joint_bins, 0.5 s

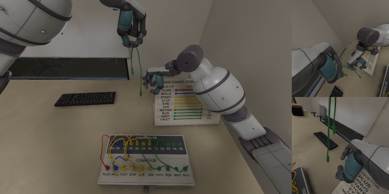R joints 73 33 -35 118 65 -84 31, 653 -18 248, -20 31 -93, 83 56 0, 12, tips 24 35 133, 26 81 135, 9 54 93. L joints 112 38 -51 117 77 -95 37, 645 43 477, 0 0 -100, -81 58 0, 0, tips 24 -48 134, 28 -65 135, 9 -56 79. Torso joints 415. Base. Head 0 45. Camera 225 0 629, 71 0 -71, 0 -100 0

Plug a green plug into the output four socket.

128 128 128 128 128 128 128 26 128 128 128 128 128 128 128 128 128 128 128 128 128 128 128 128 0 128 128 128 128 128 128 128 128 128 128 128 128 128 128 128
